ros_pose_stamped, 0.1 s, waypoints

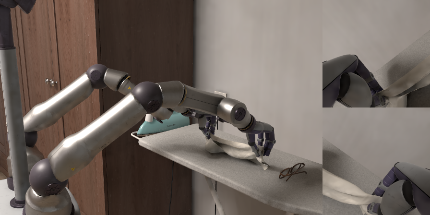R 749 -314 955, 25 3 -97, 96 12 25, 0, tips 17 37 137, 22 52 137, 5 51 137, -12 53 134. L 708 -63 954, 30 4 -95, -94 -12 -31, 0, tips 18 -37 137, 23 -54 138, 5 -54 138, -12 -53 134. Camera -211 -1342 1488, 46 85 -26, 88 -48 -1
right_pose: {position: {x: 0.7491, y: -0.3136, z: 0.9548}, orientation: {x: 0.655, y: 0.745, z: 0.094, w: 0.083}}
right_gripper: {position: 0.0000}
right_thumb: {thumb_x: 0.0168, thumb_y: 0.0374, thumb_z: 0.1368}
right_index: {index_x: 0.0225, index_y: 0.0525, index_z: 0.1372}
right_middle: {middle_x: 0.0055, middle_y: 0.0510, middle_z: 0.1371}
right_ring: {ring_x: -0.0119, ring_y: 0.0528, ring_z: 0.1338}
left_pose: {position: {x: 0.7077, y: -0.0632, z: 0.9540}, orientation: {x: -0.741, y: 0.653, z: -0.101, w: 0.117}}
left_gripper: {position: 0.0002}
left_thumb: {thumb_x: 0.0176, thumb_y: -0.0371, thumb_z: 0.1367}
left_index: {index_x: 0.0226, index_y: -0.0541, index_z: 0.1378}
left_middle: {middle_x: 0.0055, middle_y: -0.0536, middle_z: 0.1378}
left_ring: {ring_x: -0.0119, ring_y: -0.0529, ring_z: 0.1341}

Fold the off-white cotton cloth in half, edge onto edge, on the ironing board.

right_pose: {position: {x: 0.7183, y: -0.3250, z: 0.9302}, orientation: {x: 0.658, y: 0.748, z: 0.063, w: 0.057}}
right_thumb: {thumb_x: 0.0187, thumb_y: 0.0604, thumb_z: 0.1278}
right_index: {index_x: 0.0214, index_y: 0.0388, index_z: 0.1310}
right_middle: {middle_x: 0.0055, middle_y: 0.0459, middle_z: 0.1337}
right_ring: {ring_x: -0.0124, ring_y: 0.0529, ring_z: 0.1337}
left_pose: {position: {x: 0.6753, y: -0.0746, z: 0.9289}, orientation: {x: -0.743, y: 0.655, z: -0.087, w: 0.105}}
left_gripper: {position: 0.0000}
left_thumb: {thumb_x: 0.0196, thumb_y: -0.0619, thumb_z: 0.1276}
left_index: {index_x: 0.0217, index_y: -0.0394, index_z: 0.1312}
left_middle: {middle_x: 0.0055, middle_y: -0.0467, middle_z: 0.1341}
left_ring: {ring_x: -0.0124, ring_y: -0.0530, ring_z: 0.1339}
